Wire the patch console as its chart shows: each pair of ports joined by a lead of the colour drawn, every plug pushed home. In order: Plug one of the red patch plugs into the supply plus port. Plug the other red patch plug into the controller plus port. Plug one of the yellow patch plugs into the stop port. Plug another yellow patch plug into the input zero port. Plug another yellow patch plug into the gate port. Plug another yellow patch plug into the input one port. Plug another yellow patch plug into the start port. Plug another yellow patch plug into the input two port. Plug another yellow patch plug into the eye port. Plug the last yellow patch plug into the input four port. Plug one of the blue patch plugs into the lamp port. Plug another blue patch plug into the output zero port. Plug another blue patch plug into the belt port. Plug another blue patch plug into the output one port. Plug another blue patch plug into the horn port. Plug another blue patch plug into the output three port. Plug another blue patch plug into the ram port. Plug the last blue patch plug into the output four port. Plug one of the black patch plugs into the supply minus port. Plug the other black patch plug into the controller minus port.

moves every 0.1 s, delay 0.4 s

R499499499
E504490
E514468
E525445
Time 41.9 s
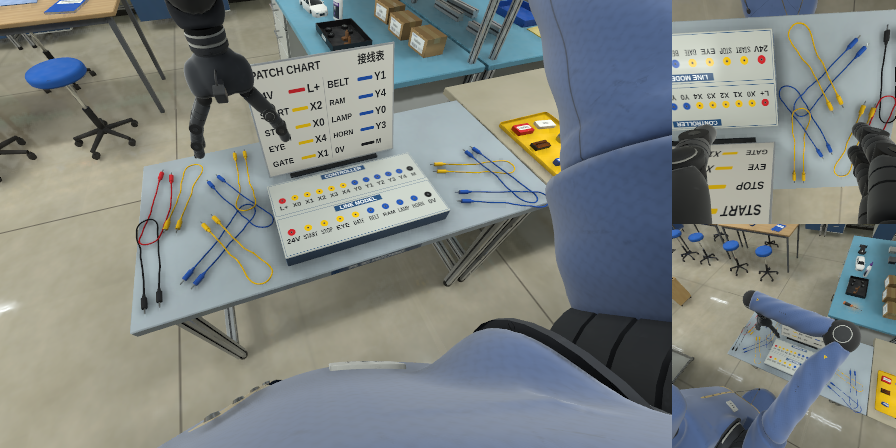C555 R448595369500600500402500478152t500408677i515590678m485590678e555495375 E487555

E530435
E524447
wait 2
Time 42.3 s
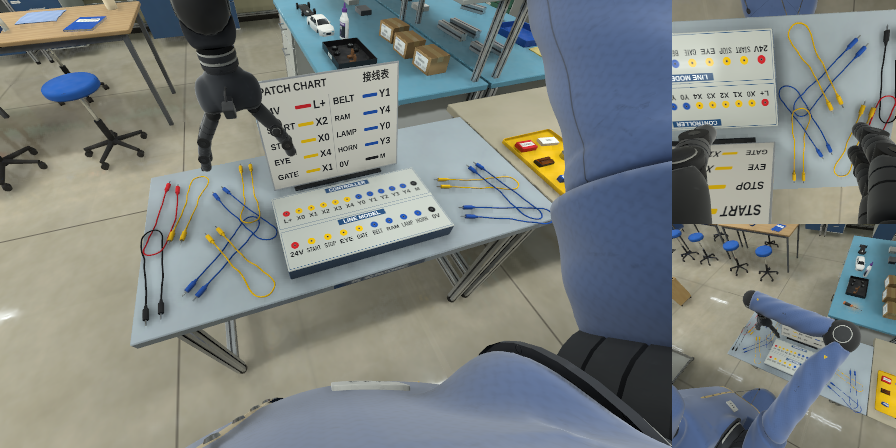C551 R453597370500600500402500481152t500408677i515590678m485590678e560496372 E489551

hold
hold
hold
hold
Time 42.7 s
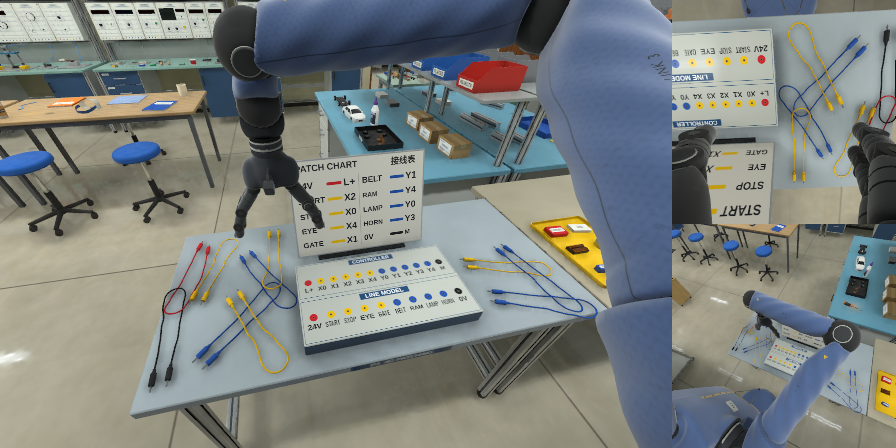C539 R467601371500600500400500491152t500408677i515590678m485590678e574501364 E495539

hold
R499496498
R499490498e501493501
R499483499e501485501
R499477499e501480501
R499473498e501479500
R499474499e501479500
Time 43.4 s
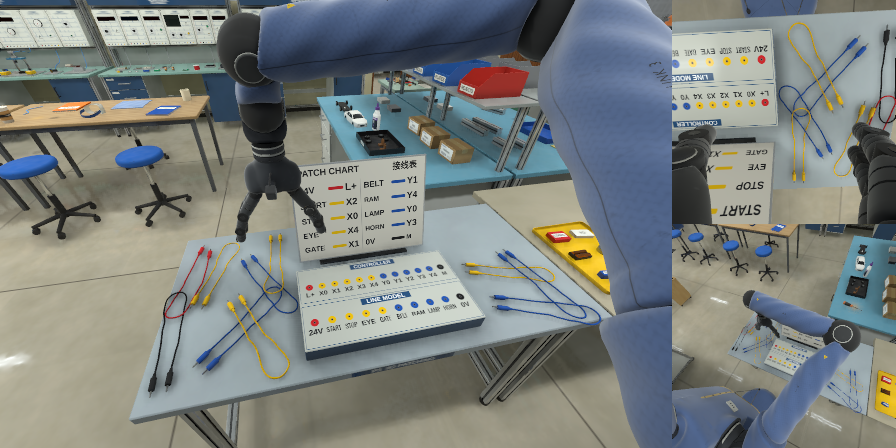C539 R467601371500600500400500491152t500408677i515590678m485590678e574501363 E495538

R499478499e500480500
R499479499e500482501
R499478499e501482501
R499479499e501482501
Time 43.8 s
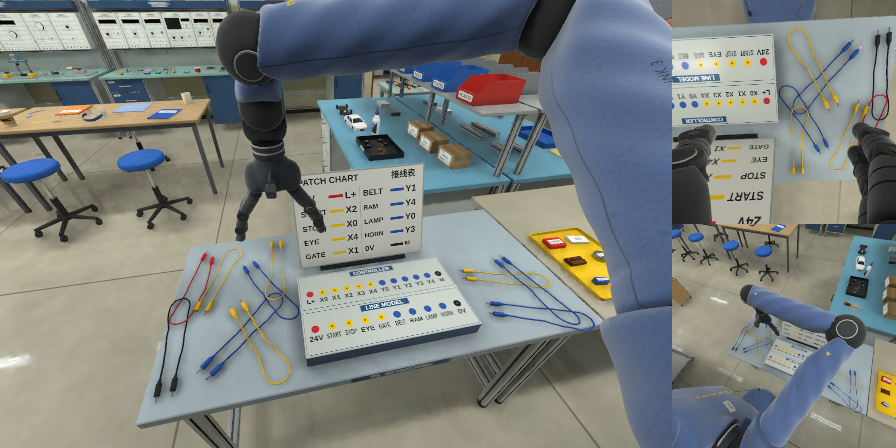C539 R467600371500600500400500491152t500408677i515590678m485590678e574500363 E495538

R499483499e500484502
R499490498e500490502
hold
hold
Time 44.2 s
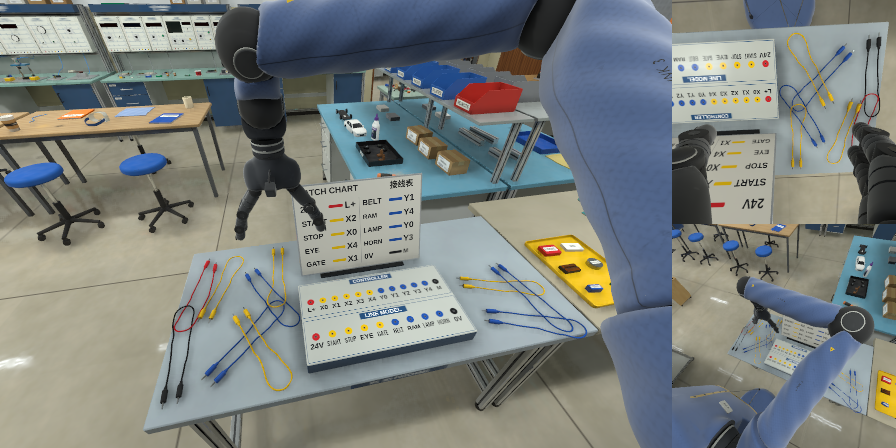C539 R467600371500600500400500491152t500408677i515590678m485590678e574499363 E495538

hold
hold
hold
hold
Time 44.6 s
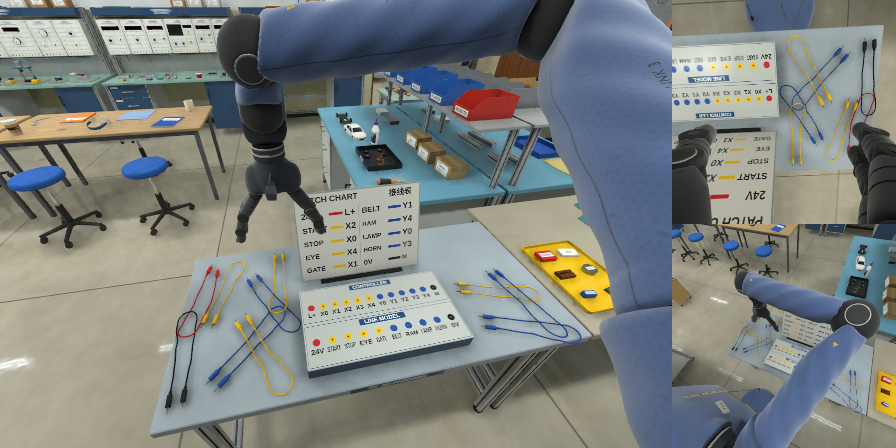C539 R467602371500600500400500491152t500408677i515590678m485590678e574501363 E495538

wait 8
B498503499
B494510495
B489519490
B484528486
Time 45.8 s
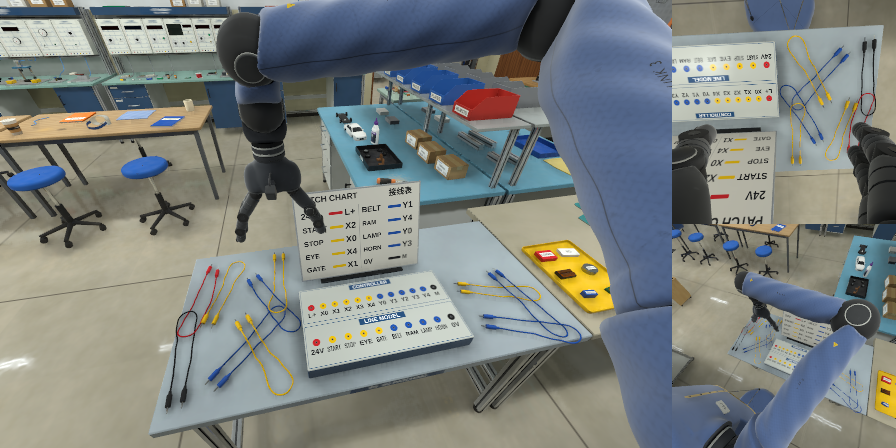C539 R467601371500600500400500491152t500408677i515590678m485590678e574501363 E495538

B479537482
B475544479
B473550476
B470554473
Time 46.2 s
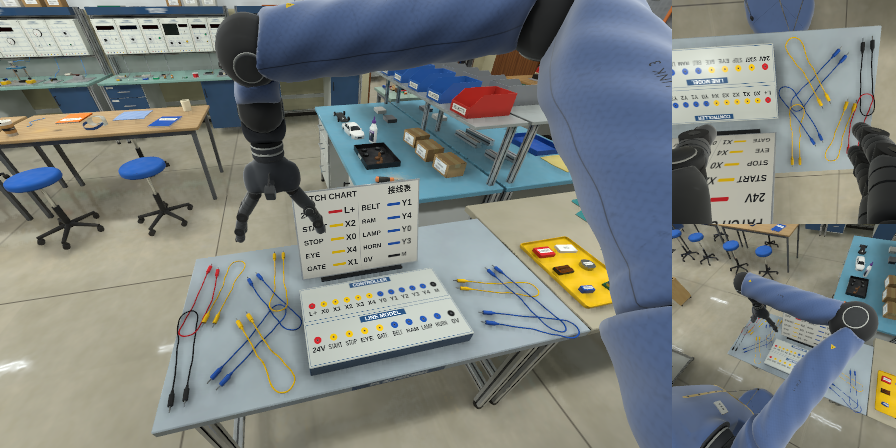C539 R467601370500600500400500491152t500408677i515590678m485590678e572501362 E495538

B469556472
B468557473
B469556473
B470554474
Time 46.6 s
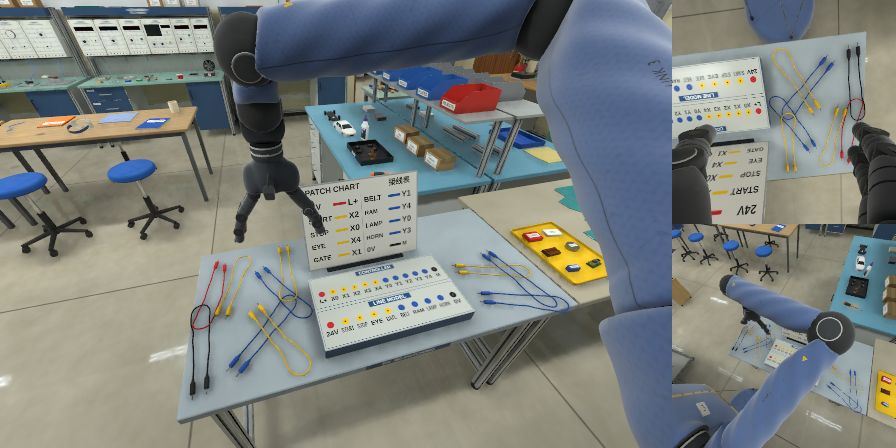C539 R467601371500600500400500491152t500408677i515590678m485590678e573501363 E495538

B473548477
B476542480
B480535483
B486526487
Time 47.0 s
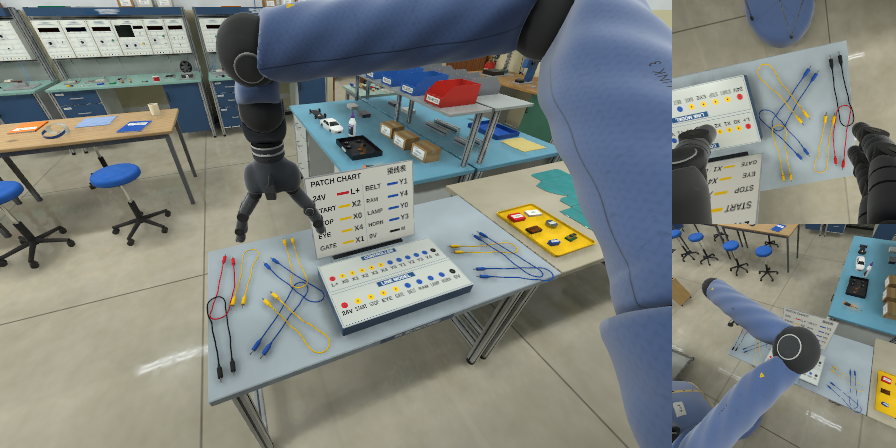C539 R467601371500600500400500491152t500408677i515590678m485590678e573501360 E495538

R500499500 B491516492
hold
hold
hold
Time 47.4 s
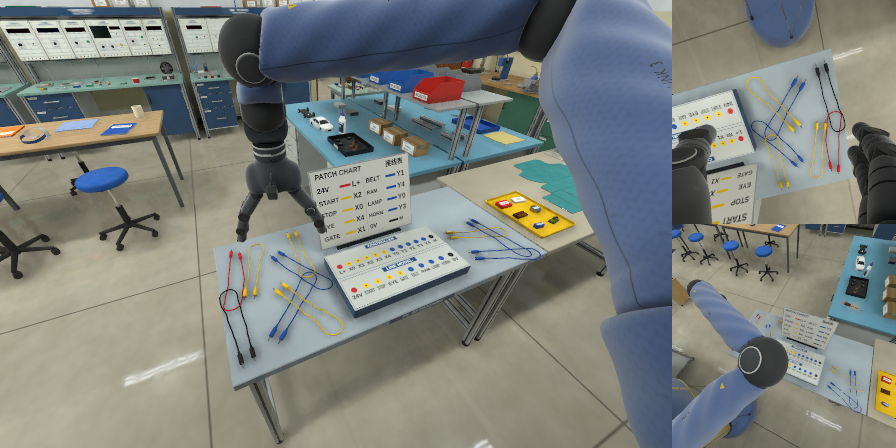C539 R468601372500600500400500491152t500408677i515590678m485590678e575501362 E495538

R495502502t500508500i500492500m500492500e495493498
R488507505501498500500t500512500i500488500m500488500e488484494
R480514512502497501500t500511500i500489500m500489500e479477491
R475520520503496502500t500509499i500490499m500490499e475485495
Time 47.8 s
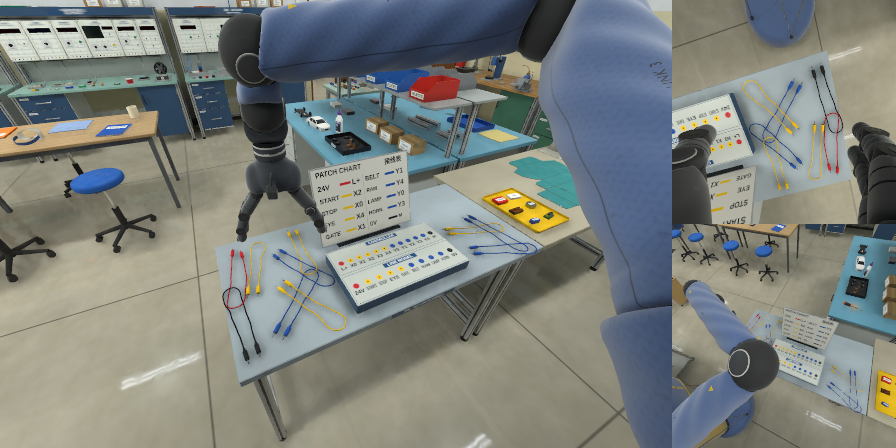C539 R468601372500600500400500491152t500408677i515590678m485590678e575501363 E495538

R472526528503495502500t500507499i500489499m500489499e473505505
R469532533503495503500t500506500i500489500m500489500e472521511
R467534535503494503500t500506500i500488500m500488500e471526512
R466534535504494503500t500507500i500488500m500488500e470528512
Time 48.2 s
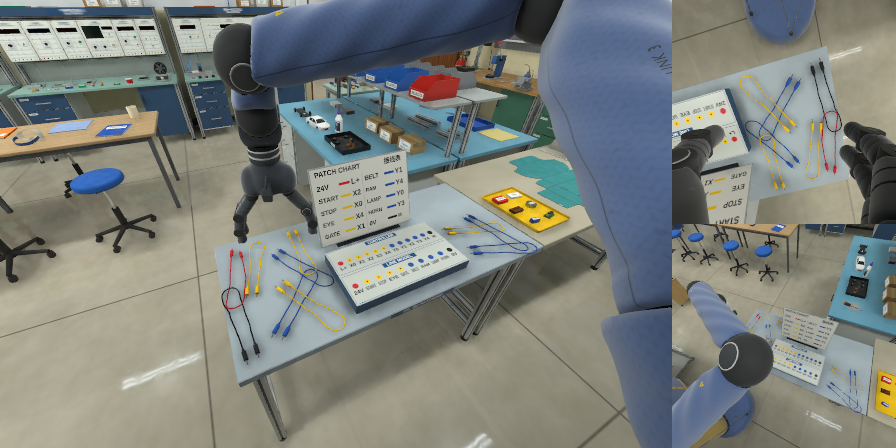C539 R463605375499600501401500489137t500419677i515579679m485579679e568494361 E495538

R464534535504494503500t500508500i500488500m500488500e468529511
R463534535504494503500t500508500i500488500m500488500e466531510
R463535535504494503500t500509500i500488499m500488499e466532508
R463536535503495504500t500509500i500488494m500488494e466533506
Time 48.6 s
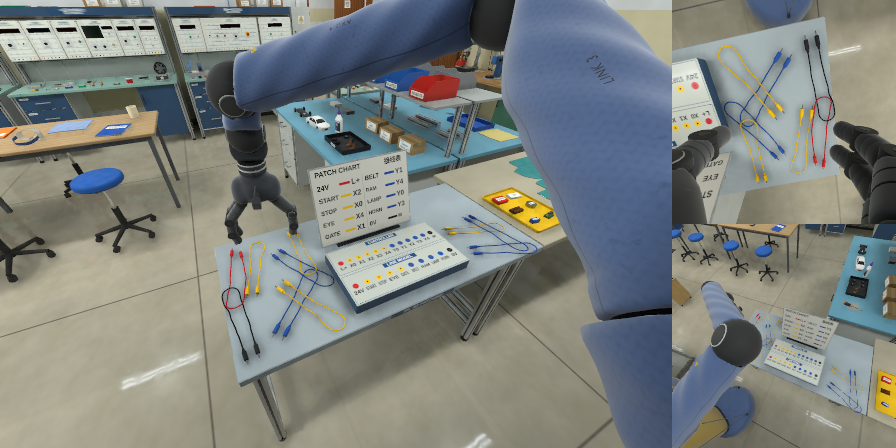C539 R452617387497600503402498482119t500426677i515568678m485568678e555499364 E495538

R465535535503495504500t500509500i500488489m500488489
R466534535504494503500t500510500i500487484m500487484
R465534535504494503500t500510500i500489488m500489488
R465536533504495504500t500512492i500490493m500490493
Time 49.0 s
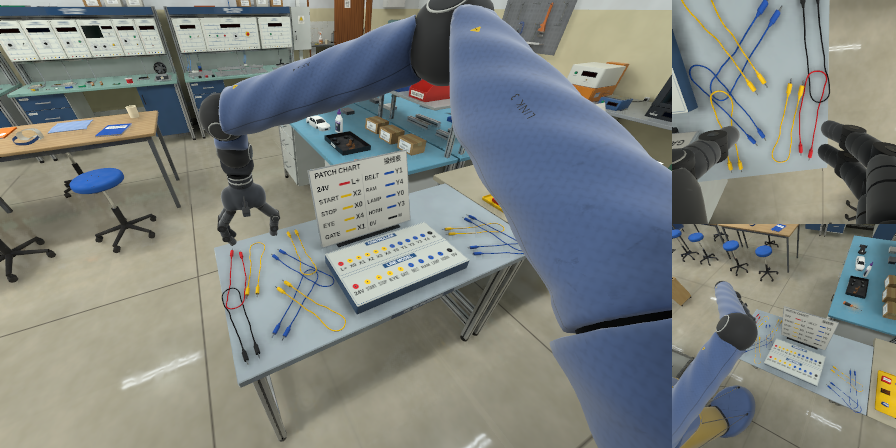C539 R434634405493600507404495472091t500437677i515551678m485551678e539511367 E495538

R471538528504496504500t500512487i500490498m500490498
R478540523503496503500t500512483i500494499m500494499e469538497
R485540515t500511489i500494500m500494500
R492538507502499501500t500509494i500495500m500495500
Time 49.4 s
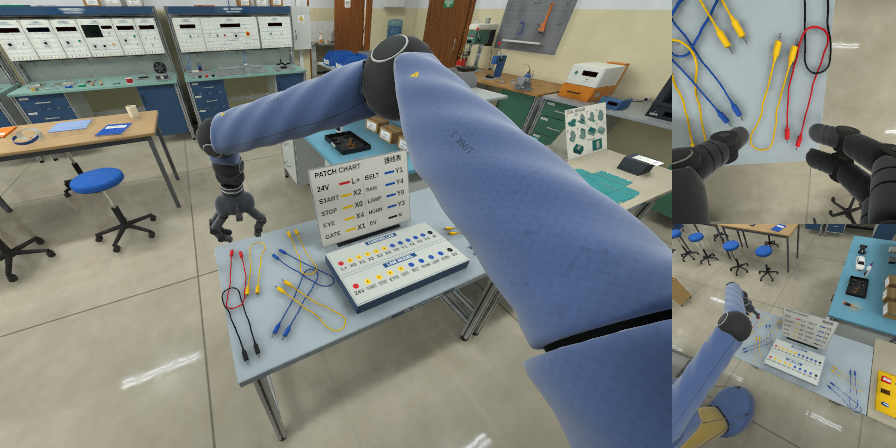C539 R421647419489599508407493464066t500447677i515535664m485535664e522525368 E495538

R497530502t500507499e496533502
R499519500502500501500t500505500e500527502
R501509498t500505500e502517502
Rt500503499e501510501
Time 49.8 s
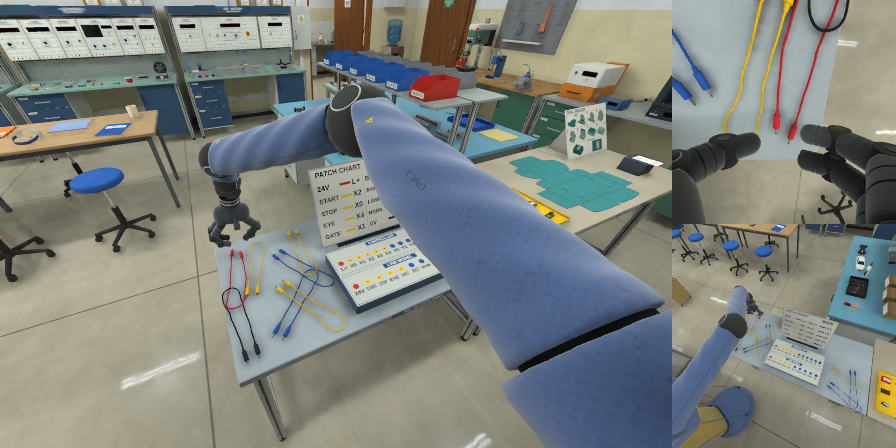C539 R410665431485598510410490458040t500464662i515526660m485526660e509541366 E495538

R500499499t500505498i500497498m500497498
Rt500501500i500499500m500499500
Rt500503499i500498499m500498499
R501503500t500500501i500501501m500501501
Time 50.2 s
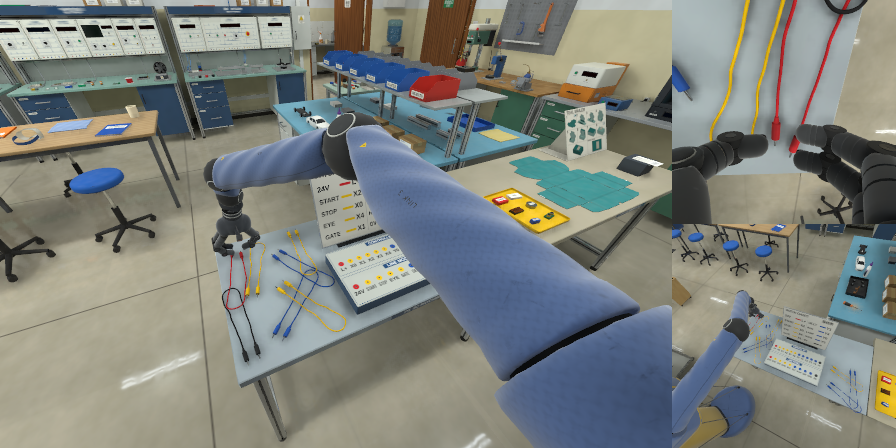C539 R408677432484598511410490457027t500472659i515521660m485521660e508551367 E495538

R502507501500501500500t500501501
R503513501t500501501
R503518502500501500500
R502519501
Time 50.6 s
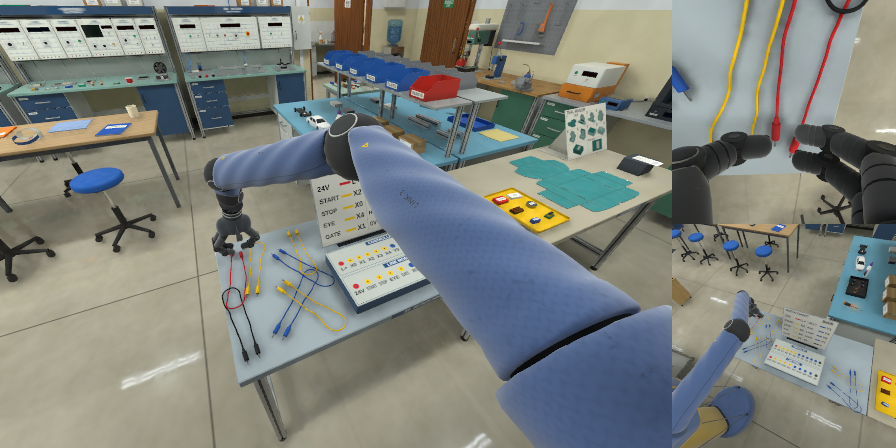C539 R408677432484598512410490457021t500476658i515520660m485520660e509551367 E495538

R501515500
R501510499
R500505498
hold
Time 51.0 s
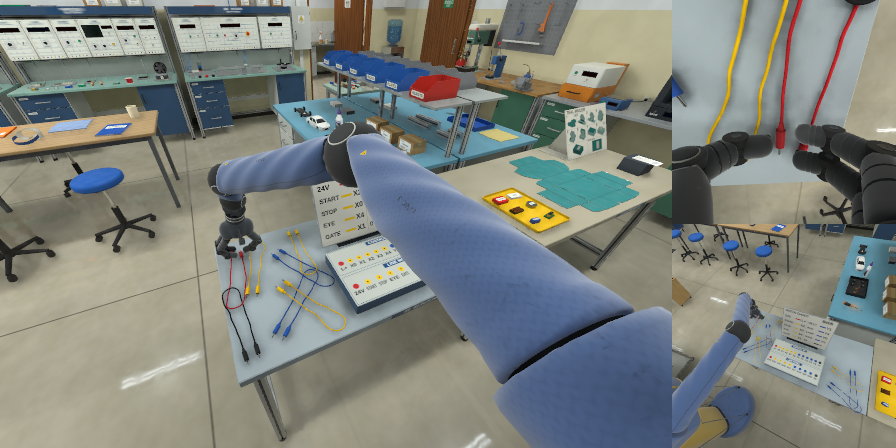C539 R409683434484598511410490459021t500477659i515520660m485520660e508556367 E495538

hold
R500501499
hold
Rt500504501i500496500m500496500
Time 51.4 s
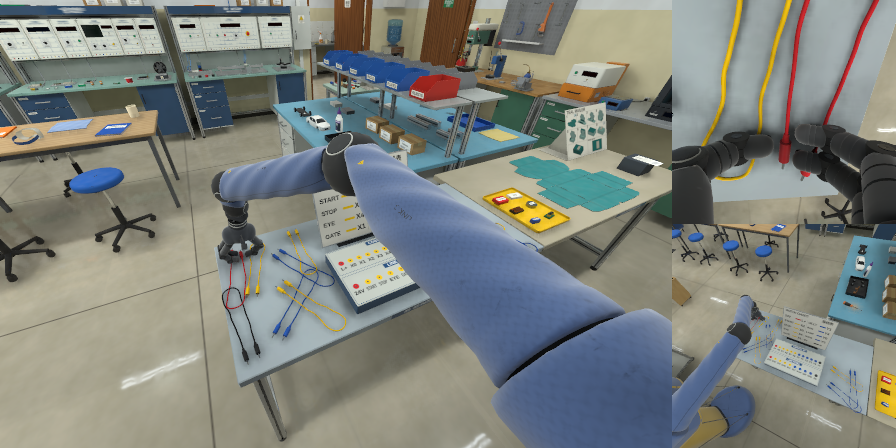C539 R410688434484598512410490459020t500478658i515520660m485520660e508560367 E495538

Rt500504501i500495500m500495500
R499500498t500504501i500495500m500495500
Rt500503501i500495500m500495500
Rt500503501i500495500m500495500
Rt500503500i500495500m500499500
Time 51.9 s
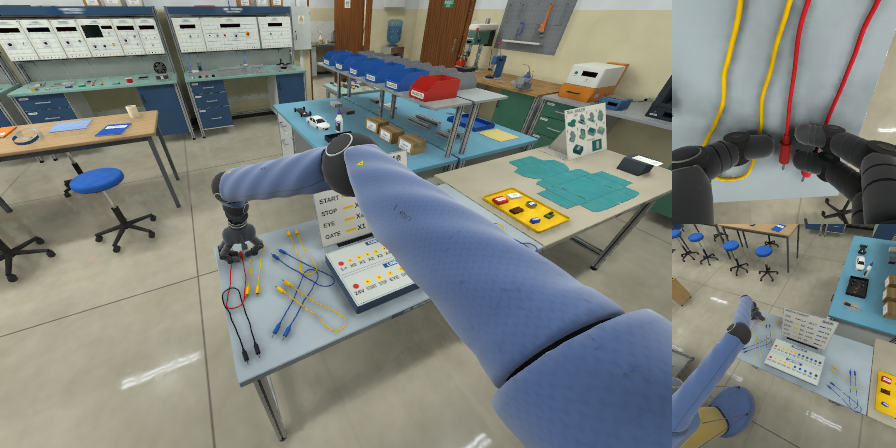C539 R410688434484598512409490459019t500479658i515520660m485520660e507560367 E495538

Rt500504500i500495500m500501500
Rt500499500i500495500
Ri500498500
Rt500502498i500498498m500496498
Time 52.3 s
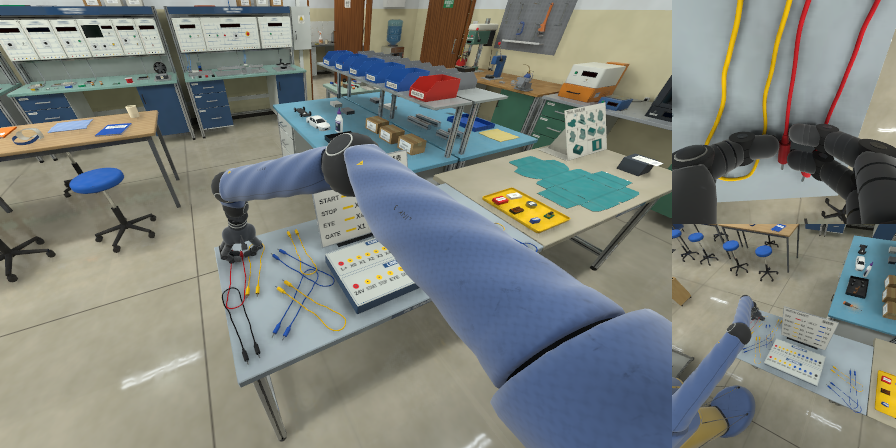C539 R410688434484598512409490459008t500484659i515514660m485514660e507560367 E495538

Rt500503499
Rm500496499
Rt500503499i500498499
Ri500497499
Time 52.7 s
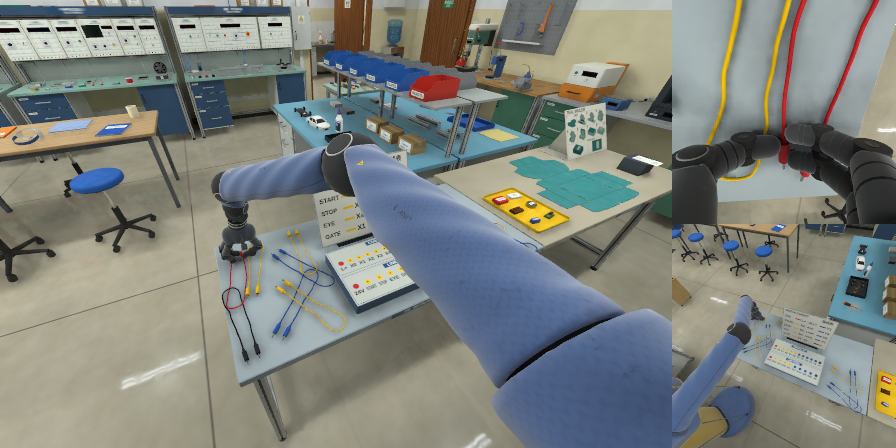C539 R410688434484598512409490459005t500485658i515510660m485515660e507560367 E495538

Rt500504499
Rt500504498m500496498
hold
Rt500505498i500496498m500495498
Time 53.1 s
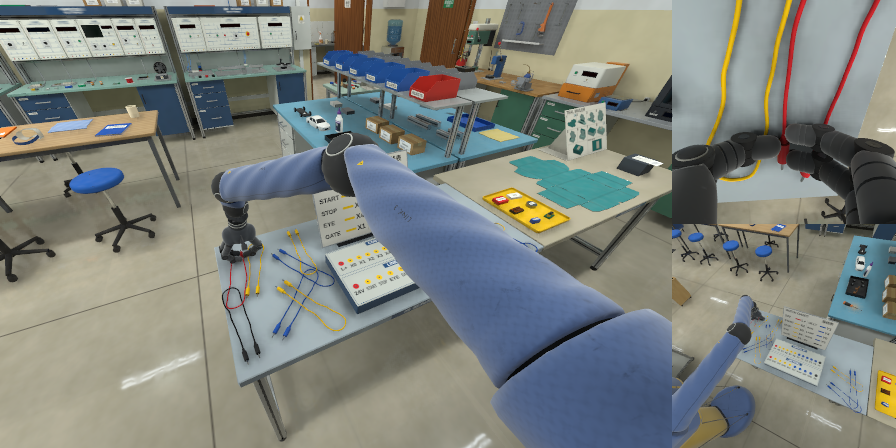C539 R410688434484598512410490459004t500485658i515510660m485513660e507560367 E495538

hold
Rt500506497i500495497m500494497
hold
Rt500507496i500494497m500493496
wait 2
Rt500509496i500493497m500492496
hold
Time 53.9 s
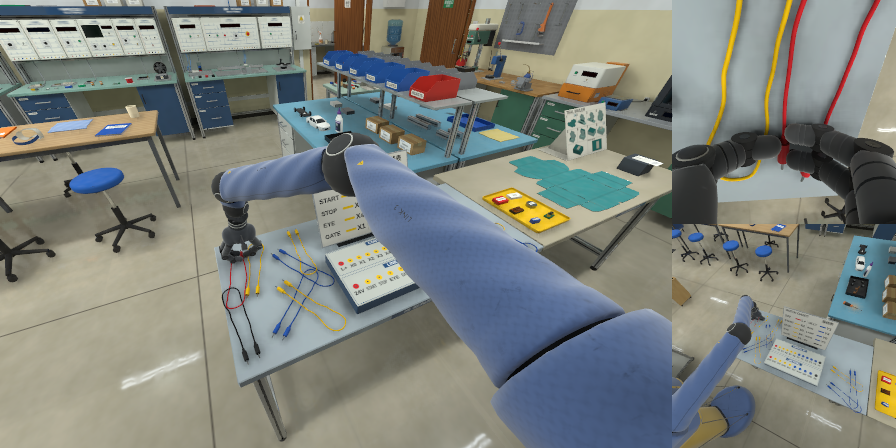C539 R410688434484598512410490459004t500485658i515510659m485513660e507560367 E495538

hold
Rt500510494i500492496m500490495
hold
R499499499t500511494m500489495
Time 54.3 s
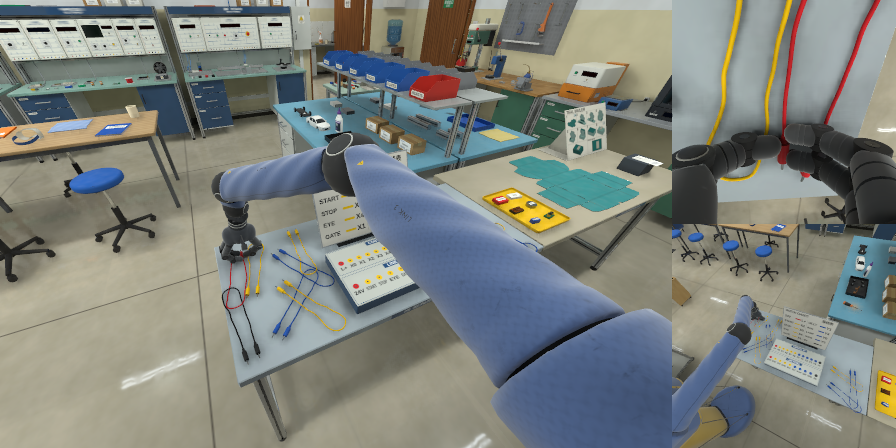C539 R410688434484598512410490459004t500485658i515509659m485513660e507560367 E495538

R499497498
R500490498t500513493i500491495m500489494
R500482497t500511494i500492496m500490495
R503471494e507481503
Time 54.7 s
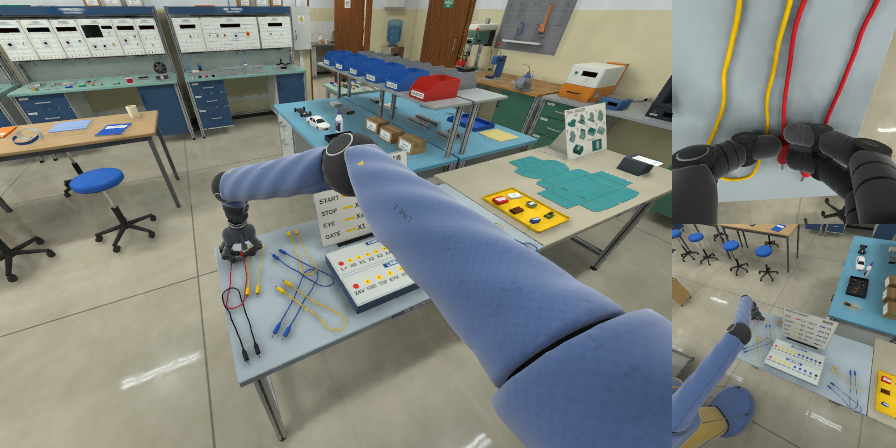C539 R410688434484598512410490459003t500486658i515509659m485513660e507560367 E495538

R506463488e515472505
R510455481t500511493m500489494e521466505
R513453472t500513492i500490495m500488494e526465505
R515451466499500499500t500514491i500489494m500487493e529465504
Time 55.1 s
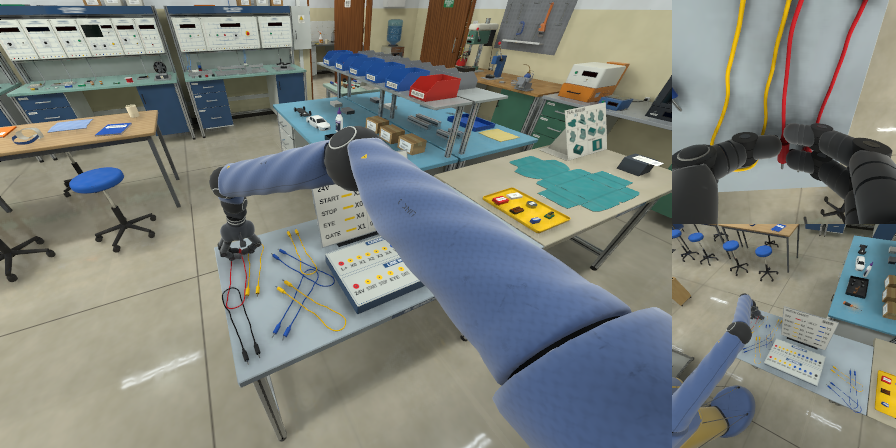C539 R410683433484598512409490459003t500486659i515509660m485513661e509557367 E495538

R516451463t500515491m500486493e526465502
R516452462498500498500i500489493e520463498
R516453461498500496500t500515490
R515453461498500495500
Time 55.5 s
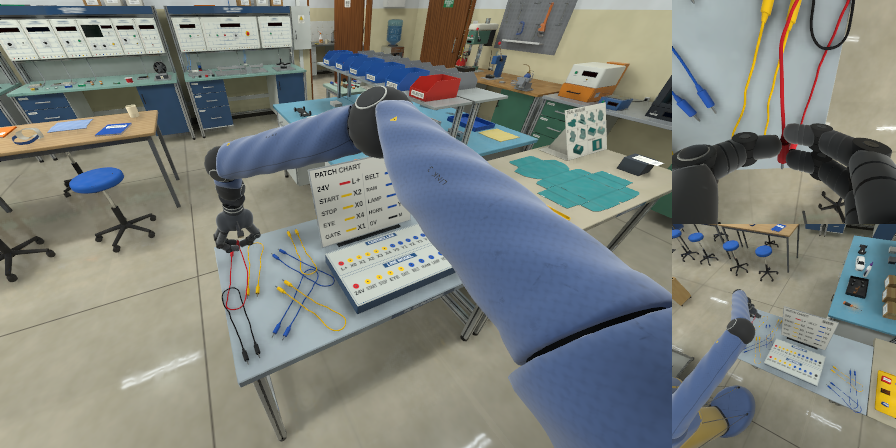C539 R414664424484598513409490459003t500486659i515509660m485513661e520541370 E495538

R515453461498500495500
R515453461497499496500e510466491
R514454463497499496500
R514453465498500496500
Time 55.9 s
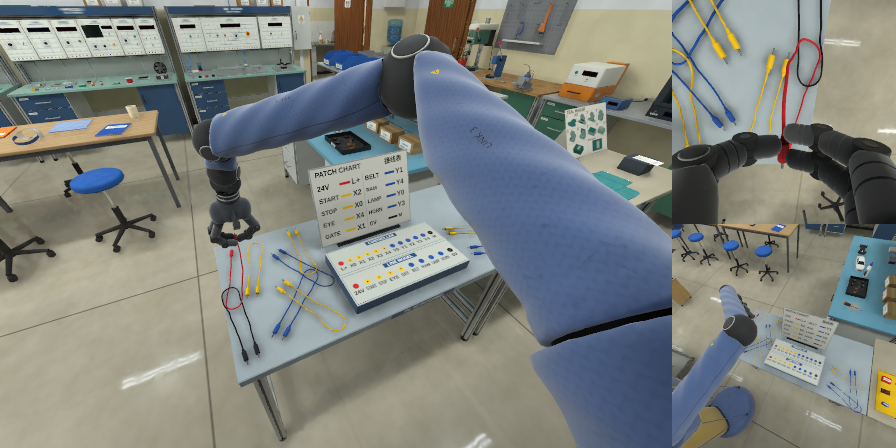C539 R422643407487598512409493459003t500486659i515509660m485513661e531523369 E495538

R516451466500500496500
R517448469501500498500e516464486
R516446471502500500500
R515443474503500501500
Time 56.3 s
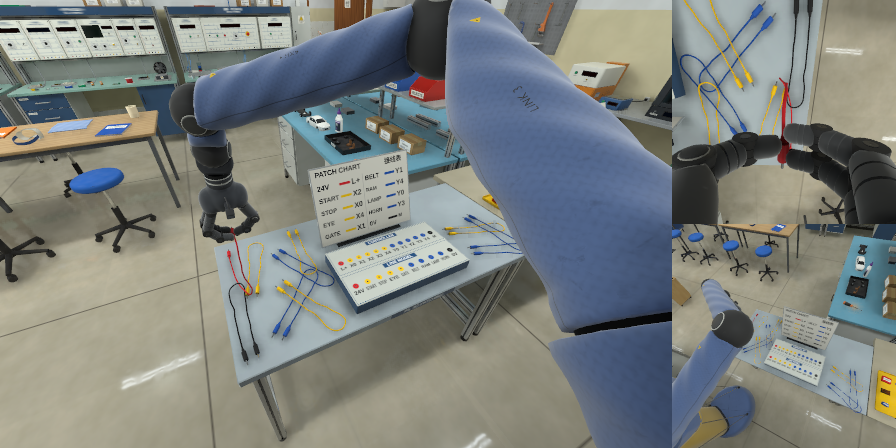C539 R428623391491599511409497458003t500486659i515509660m485513661e538507366 E495538

R514443475504500501500e522466482
R514442476505500501500e523464479
R515442477505500502500e525466478
R515446478504500502500e524471479
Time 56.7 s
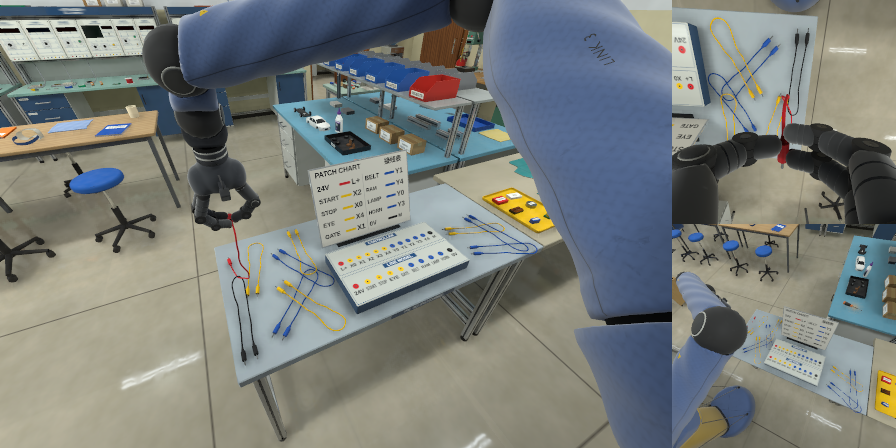C539 R436600379492599515409499458003t500486659i515509660m485513661e547492360 E495538

R514453481504500501500e521476481
R509465486503501501500e514477481
R504477490e508475479
R501488493500500500500t500514491i500490494m500487493e504481484
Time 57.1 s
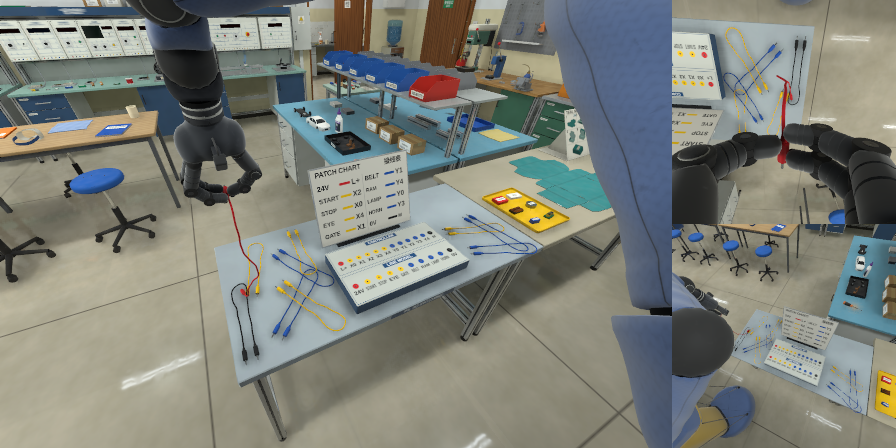C539 R443575369488597523409499458003t500486659i515509660m485513661e558476351 E495538

Rt500511493i500491495m500489494
hold
R499499500
hold
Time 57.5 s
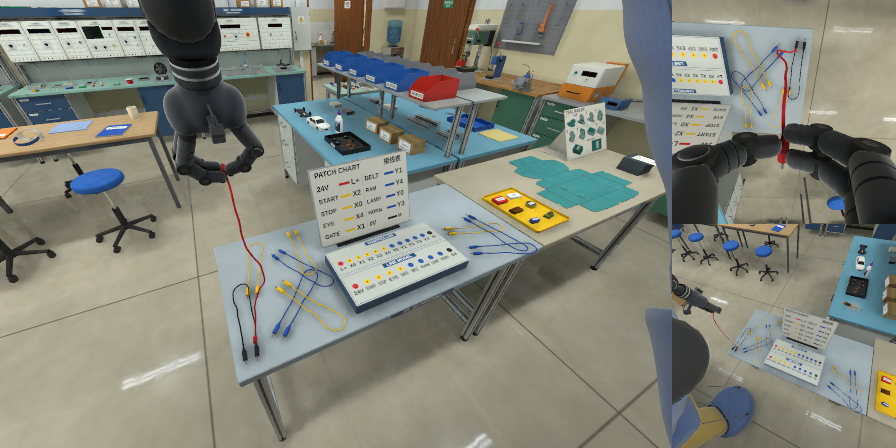C539 R447562364487595527409499459003t500486659i515509660m485513661e565464341 E495538

hold
hold
R498498496
R497498496
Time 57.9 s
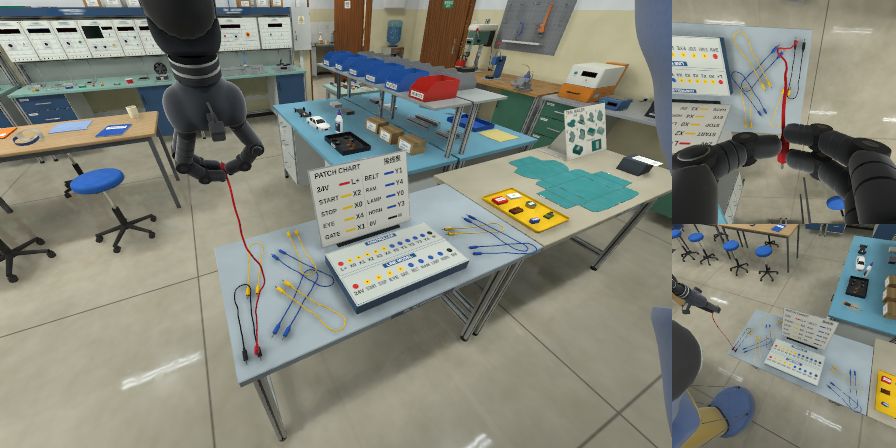C539 R447562364487596527409499459003t500486659i515509660m485513661e565462339 E495538

hold
hold
hold
hold
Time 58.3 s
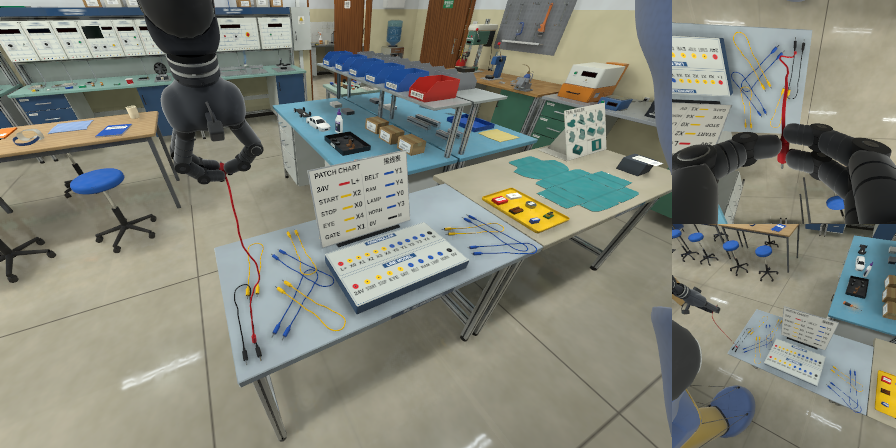C539 R447562364487595527409499459003t500486659i515509660m485513661e565462339 E495538

hold
hold
hold
hold
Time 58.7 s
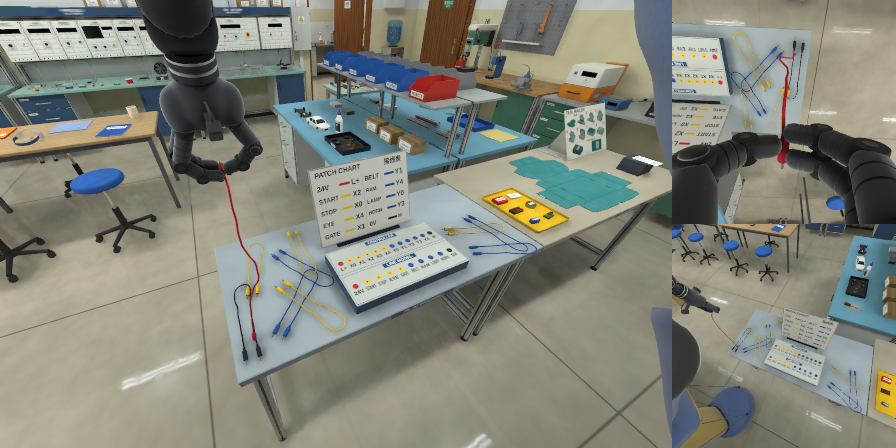C539 R446561363487595527409499459003t500486659i515509660m485513661e565462339 E495538

hold
hold
hold
R499498504498503499500e496498497
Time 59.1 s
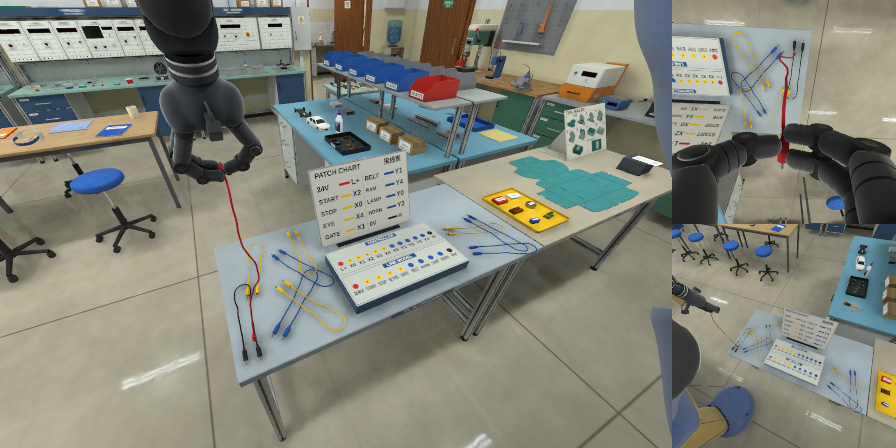C539 R446561363487595527409499459003t500486659i515509660m485513661e565462339 E495538

R499497511496507498500e491493494
R499496522492512497500e483493494
R500496532488517496500e476492494
R502499539485522496500e472496496
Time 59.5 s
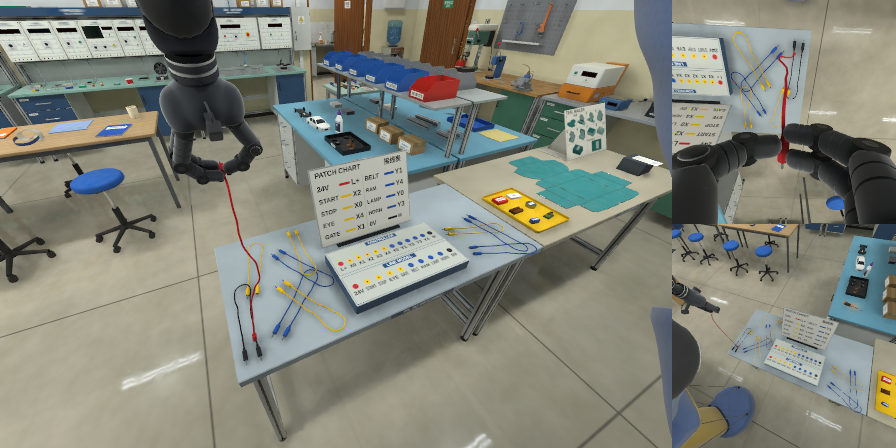C539 R446561364487596526409499459003t500486659i515509660m485513661e565462339 E495538

R506502541483525497500e472501500
R513510533483526499500e486514512
R519518522483526501500t500512493e506528526
R525528512483526503500t500513491i500490494m500488493e527541536
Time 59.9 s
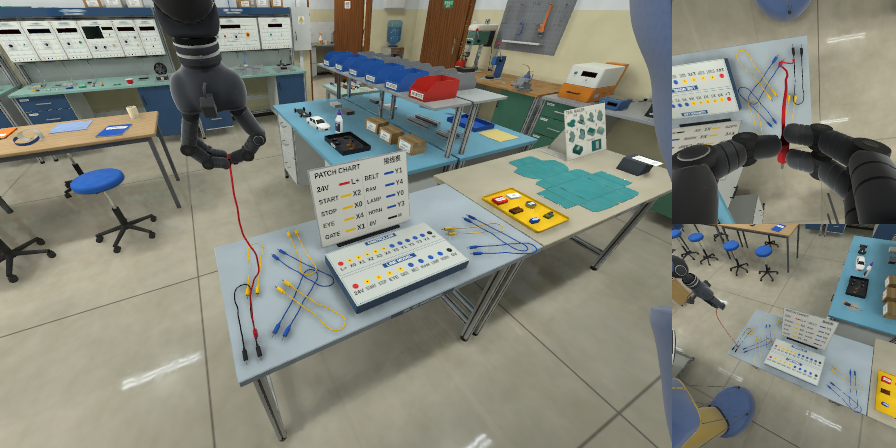C539 R447560375496599513402499480003t500486659i515509660m485513661e558459336 E495538

R529534506483526505500t500513492i500490495e544549539
R531537502483526507500i500490494e560557537
R530536500483525508500t500515491i500489494m500486493e568565533
R525532500486521508500t500516490i500488493m500486492e565568526
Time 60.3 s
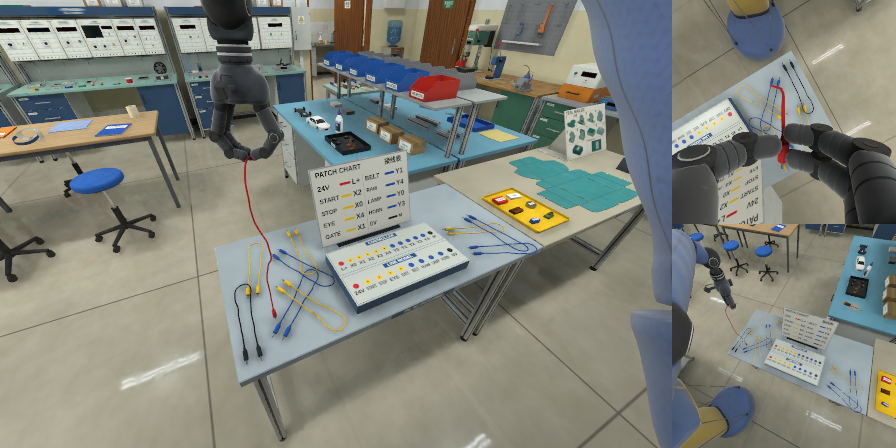C539 R454567388497599487402499520003t500486659i515509660m485513661e553464341 E495538

R521528501489518508500
R519526501491517508500t500513492i500490494m500488493
R521526500491518509500
R524527499491519511500t500514491i500489494m500486493
